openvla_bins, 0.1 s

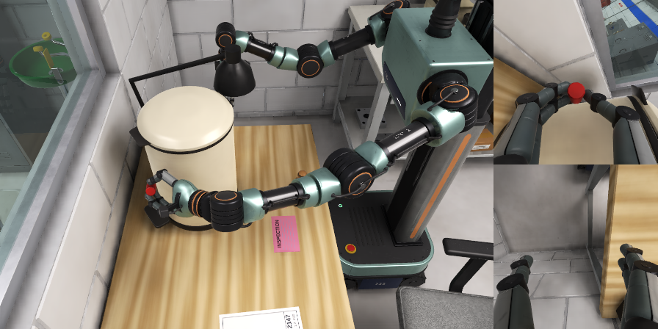R -68 -285 1468, 2 68 74, 3 73 -68, 126, tips 0 -75 146, 12 74 147, -12 74 147. L -233 62 935, -81 -16 56, -3 -95 -31, 18, tips 0 19 145, 12 -16 147, -12 -16 147. Camera 985, -2 -68 -73

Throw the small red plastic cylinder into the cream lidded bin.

128 128 128 128 128 128 255 128 128 128 128 128 128 128 128 128 125 121 127 136 127 128 5 128 128 128 128 128 128 128 128 128
